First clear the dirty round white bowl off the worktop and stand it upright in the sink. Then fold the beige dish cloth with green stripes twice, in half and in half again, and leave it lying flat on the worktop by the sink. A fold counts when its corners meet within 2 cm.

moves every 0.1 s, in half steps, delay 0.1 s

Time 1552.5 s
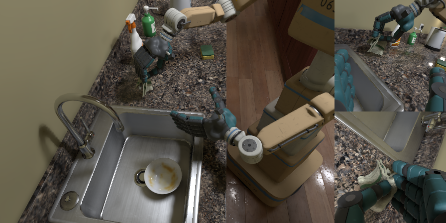C551 R461664441444575465431434472000t500489676i543515683m514515683r486515683l457515683e563631515 L515666391442511581578477558156t500597680i543407683m514407683r486407683l457407683e625624364

R503496500
hold
hold
R506500500500500503500
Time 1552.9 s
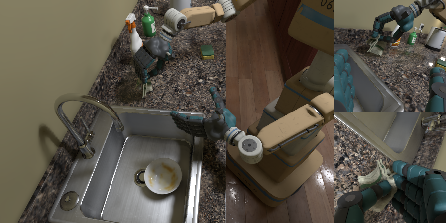C551 R460664441444574464431433471000t500489676i543515683m514515683r486515683l457515683e563631515 L515666391442511581578477558156t500597680i543407683m514407683r486407683l457407683e625624364

R507506501
R507512504499498504500
R507514504499498504500
R510516504497498506500
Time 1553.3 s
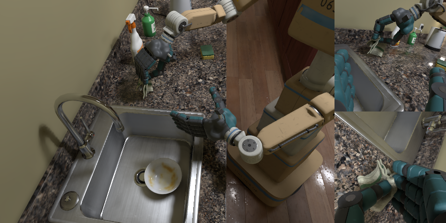C551 R461667442442573463433432471000t500489676i543515683m514515683r486515683l457515683e566633516 L515666391442511581578477558156t500597680i543407683m514407683r486407683l457407683e625624364

R513516504499498507500
R514518508499498507500
R513514507498498509500
R514512508
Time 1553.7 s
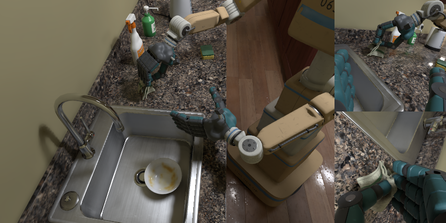C551 R463671443440570461436429471000t500489676i543515683m514515683r486515683l457515683e569635517 L515666391442511581578477558156t500597680i543407683m514407683r486407683l457407683e625624364

R514508508499498504500
R515506511
R516504512
R519504512
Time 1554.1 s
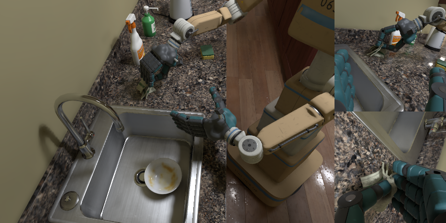C551 R466674445438568460439427471000t500489676i543515683m514515683r486515683l457515683e573637520 L515666391442511581578477558156t500597680i543407683m514407683r486407683l457407683e625624364

R523502513
R525502515
R525502515499500501500
R525500512
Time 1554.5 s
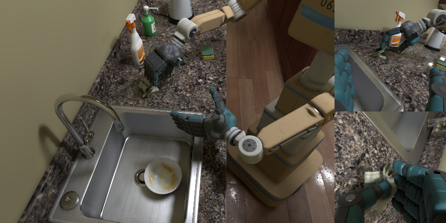C551 R471676448438567460439426471000t500489676i543515683m514515683r486515683l457515683e578638525 L515666391442511581578477558156t500597680i543407683m514407683r486407683l457407683e625624364

R525498512
R526500513
R526502513
R525502512
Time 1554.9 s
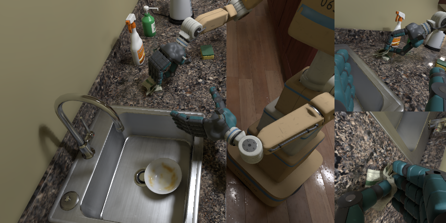C551 R475676450438567460439426471000t500489676i543515683m514515683r486515683l457515683e581638528 L515666391442511581578477558156t500597680i543407683m514407683r486407683l457407683e624624364

R522502512
R522504512
R520504511
R520506511
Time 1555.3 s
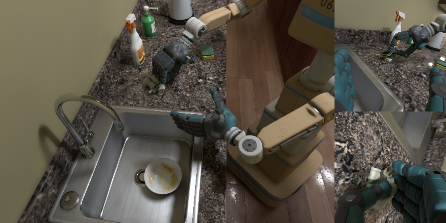C551 R479678453438567460439426471000t500489676i543515683m514515683r486515683l457515683e585638532 L515666391442511581578477558156t500597680i543407683m514407683r486407683l457407683e624624364

R520508511
R522510512
R522510512501498501500
R522508512
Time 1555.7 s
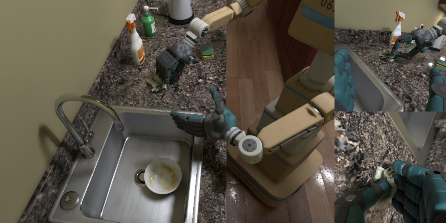C551 R483680456438567460439426471000t500489676i543515683m514515683r486515683l457515683e588638535 L515666391442511581578477558156t500597680i543407683m514407683r486407683l457407683e624624364

R520508511
R520506511
R520508511
R519508512
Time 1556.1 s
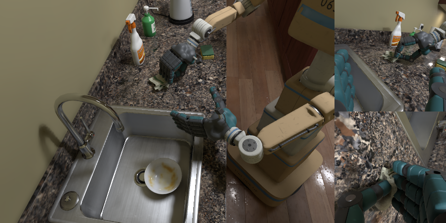C551 R487683458438567460439426470000t500489676i543515683m514515683r486515683l457515683e593638537 L515666391442511581578477558156t500597680i543407683m514407683r486407683l457407683e624624364

R519508512501500499500
R517506511
R516502509
R513500507501498501500
